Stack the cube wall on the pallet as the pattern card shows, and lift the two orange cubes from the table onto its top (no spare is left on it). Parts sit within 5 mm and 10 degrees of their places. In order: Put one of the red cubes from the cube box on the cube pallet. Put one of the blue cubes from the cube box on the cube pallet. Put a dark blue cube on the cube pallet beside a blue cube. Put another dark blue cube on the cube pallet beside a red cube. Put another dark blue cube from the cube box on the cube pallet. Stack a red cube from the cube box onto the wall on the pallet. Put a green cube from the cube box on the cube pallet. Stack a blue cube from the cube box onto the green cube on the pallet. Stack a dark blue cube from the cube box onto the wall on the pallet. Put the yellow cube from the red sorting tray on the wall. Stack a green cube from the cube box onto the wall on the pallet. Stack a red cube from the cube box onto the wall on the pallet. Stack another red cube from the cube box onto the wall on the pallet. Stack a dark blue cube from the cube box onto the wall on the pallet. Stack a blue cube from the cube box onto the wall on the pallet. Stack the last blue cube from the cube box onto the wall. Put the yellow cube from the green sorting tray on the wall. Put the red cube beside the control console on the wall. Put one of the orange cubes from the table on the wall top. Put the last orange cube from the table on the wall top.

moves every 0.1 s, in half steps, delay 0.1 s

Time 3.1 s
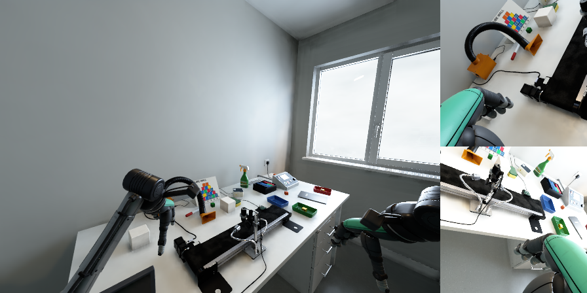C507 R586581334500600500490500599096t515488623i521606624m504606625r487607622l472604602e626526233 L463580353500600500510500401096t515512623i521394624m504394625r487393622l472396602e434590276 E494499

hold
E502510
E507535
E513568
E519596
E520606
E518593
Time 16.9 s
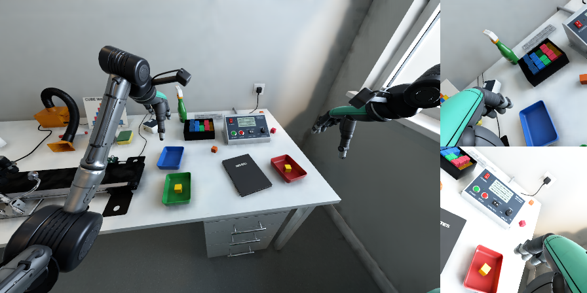C540 R582568338500600500486500599096t515488623i521606624m504606625r487607622l472604602e626513239 L458566353500600500514500401096t515512623i521394624m504394625r487393622l472396602e431576275 E492532

hold
hold
hold
hold
E501509
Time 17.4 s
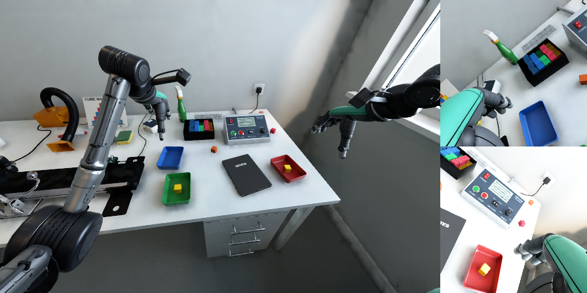C540 R582568338500600500486500599096t515488623i521606624m504606625r487607622l472604602e626513239 L458566353500600500514500401096t515512623i521394624m504394625r487393622l472396602e432576275 E492532

E507532
E514566
E521597
E525616
E525614
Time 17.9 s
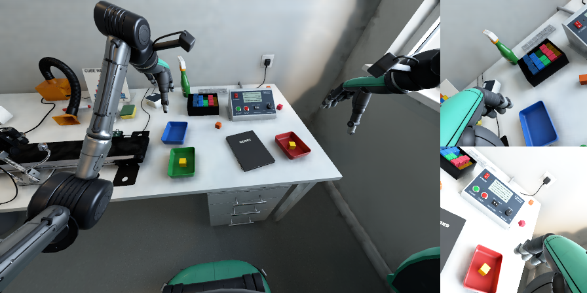C555 R588562337500600500491500600096t515488623i521606624m504606625r487607622l472604602e626507236 L465561359500600500509500400096t515512623i521394624m504394625r487393622l472396602e434571282 E495547

E520592
hold
hold
hold
hold
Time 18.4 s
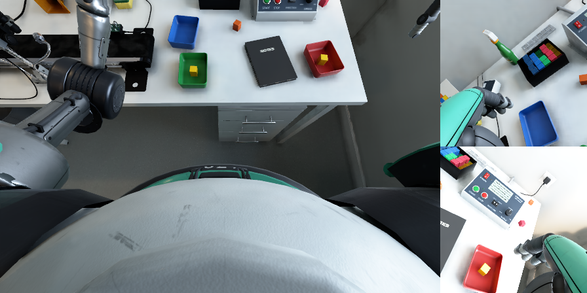C576 R596556337500600500499500600096t515488623i521606624m504606625r487607622l472604602e626502233 L475555368500600500501500400096t515512623i521394624m504394625r487393622l472396602e439565294 E500568

hold
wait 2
R502512484 L500502508
R506528466 L500506516e488492504
R510544450 L502512526502500500500e480486506
R513552440 L500514532e474482508
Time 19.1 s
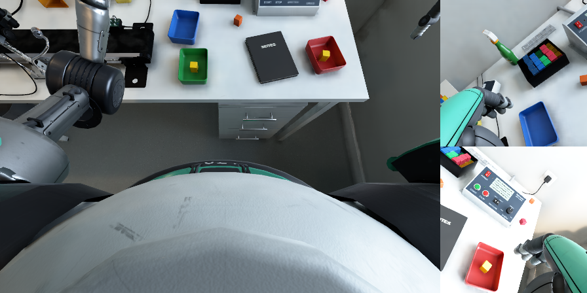C577 R597560332500600500500500600096t515488623i521606624m504606625r487607622l472604602e624497227 L476556370500600500500500400096t515512623i521394624m504394625r487393622l472396602e437563295 E500569

R515558432 L502518536504500500500e478480508
R517562428 L504520536e478480508
R513562430 L506520536e484480508
R509564432 L504520536504500498500
R507564436 L504516536
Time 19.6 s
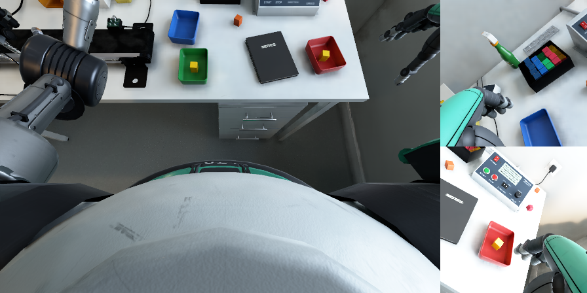C577 R600574317500600500500500600096t515488623i521606624m504606625r487607622l472604602e620490218 L477560379499600501500501400096t515512623i521394624m504394625r487393622l472396602e433559297 E500569

R507568436 L504518536504500500500
R501572438 L504518538
R497574438498500500500 L504520538e502484508
R490574442 L504520538504500500500e496478510
R488572444496500500500 L502520538
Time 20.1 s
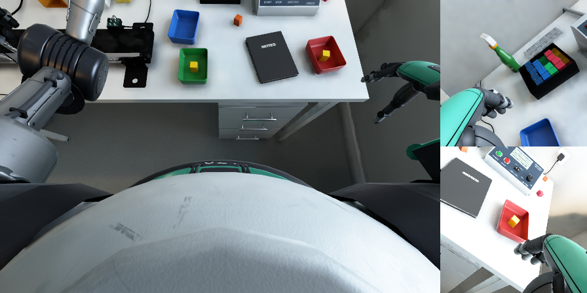C577 R601593300500600500500500600096t515488623i521606624m504606625r487607622l472604602e619494210 L478566389500600503500503400096t515512623i521394624m504394625r487393622l472396602e435555300 E500569

R478570448494500500500 L502518538
R474570448494500500500 L504518538504500498500
R472572452494500498500 L506518538
R470572452494500498500 L504520536504498500500
R466574452494498500500 L502518538
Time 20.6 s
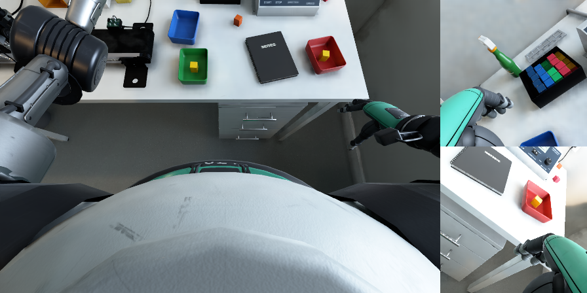C577 R595611287500600496500504600096t515488623i521606624m504606625r487607622l472604602e622508206 L479571399500600506500506400096t515512623i521394624m504394625r487393622l472396602e439551302 E500569

R466574452494498500500 L502518538504500500500
R472570456 L500516534504500500500
R476560464496500500500 L500514528
R482544472 L502510520
R488530480e508516518 L504506514502500500500
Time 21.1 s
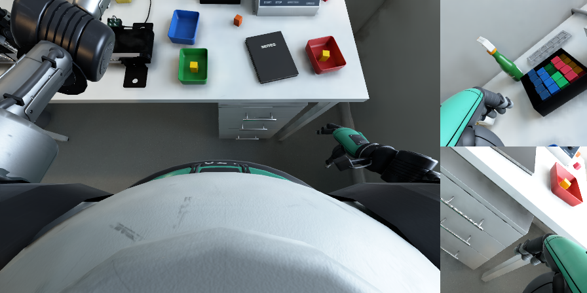C577 R588628277500600492499508600096t515488623i521606624m504606625r487607622l472604602e625519208 L479575407500600507501507400096t515512623i521394624m504394625r487393622l472396602e445547304 E500569

R494516490498500500500 L502502508
L500500504
hold
hold
hold
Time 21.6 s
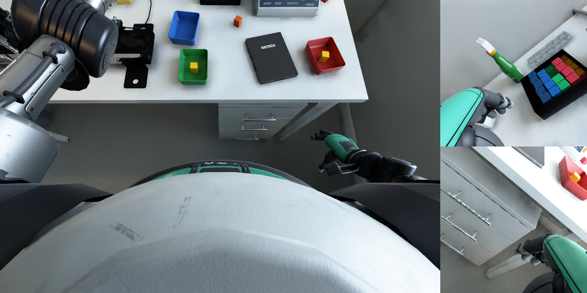C577 R587631275500600491499509600096t515488623i521606624m504606625r487607622l472604602e626520210 L479576409500600508501508400096t515512623i521394624m504394625r487393622l472396602e446546304 E500569

R498500498
R498502498e500502502 L500498500e494506502
R498506498
R500512500e500508508 L500498500e492516506
R500516500e500510508 Le494518506
R500522498e500516510 Le492526508
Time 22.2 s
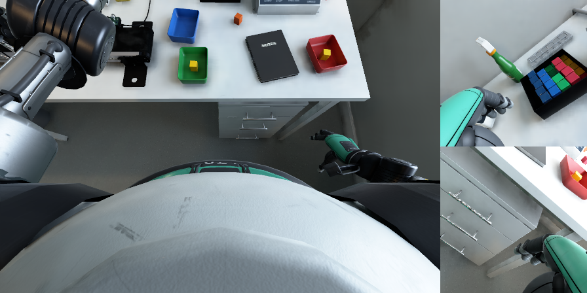C577 R587631274500600491499509600096t515488623i521606624m504606625r487607622l472604602e626519210 L479574409500600509501509400096t515512623i521394624m504394625r487393622l472396602e445545304 E500569

R498524500e500518508 L500494500e492524510
R498528500e500524510 L498496500e492526510
R500532500e498526510 Le494530512
R500534500e496528508 Le494532514
R500538498e496532508 Le492536516
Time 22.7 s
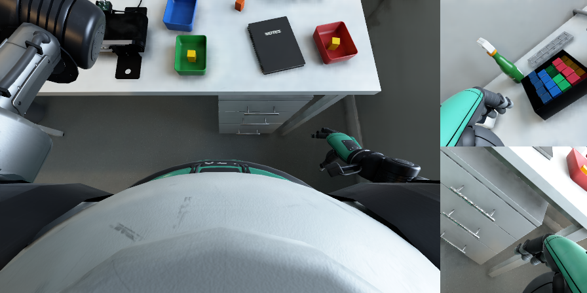C579 R586629270500600491499509600096t515488623i521606624m504606625r487607622l472604602e626516210 L479565405500600509501509400096t515512623i521394624m504394625r487393622l472396602e443545304 E500569

R500540500e496534508 Le494536520
R500542500e494536510 L500496498e494538520
R500546500498500500500e494538510 Le494538522
R500548500e494538514 L500496500e496538524
R500550498e496538520 Le498538524
